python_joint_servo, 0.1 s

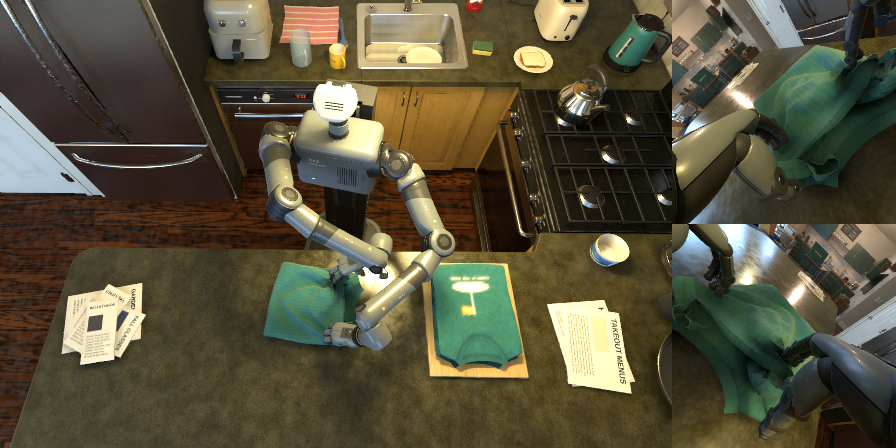R joints 108 3 -99 73 -84 99 -27, 411 123 60, 0 0 -100, 38 -92 0, 91, tips 17 -7 124, 29 101 125, 6 100 125, -13 40 67. L joints 56 50 -48 81 103 -73 -57, 622 151 51, 1 0 -100, -1 100 0, 57, tips 17 -10 124, 27 -84 125, 6 -84 125, -16 -84 121. Torso joints 691. Base. Camera 907 213 1459, -44 -12 -89, -24 97 -1
right.servo_j([1.886, 0.057, -1.724, 1.265, -1.472, 1.731, -0.472])
right.gripper.move(0.091)
right.move_thumb(0.017, -0.007, 0.124)
right.move_index(0.029, 0.101, 0.125)
right.move_middle(0.006, 0.100, 0.125)
right.move_ring(-0.013, 0.040, 0.067)
left.servo_j([0.982, 0.879, -0.838, 1.418, 1.794, -1.270, -1.000])
left.gripper.move(0.057)
left.move_thumb(0.017, -0.010, 0.124)
left.move_index(0.027, -0.084, 0.125)
left.move_middle(0.006, -0.084, 0.125)
left.move_ring(-0.016, -0.084, 0.121)
torso.move(0.691)
base.move(0.000, 0.000, 0.000)

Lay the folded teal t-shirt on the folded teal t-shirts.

right.servo_j([1.879, 0.050, -1.730, 1.260, -1.476, 1.726, -0.471])
right.move_index(0.028, 0.101, 0.125)
right.move_ring(-0.013, 0.040, 0.066)
left.move_index(0.027, -0.084, 0.124)
left.move_middle(0.006, -0.084, 0.124)
left.move_ring(-0.015, -0.084, 0.121)
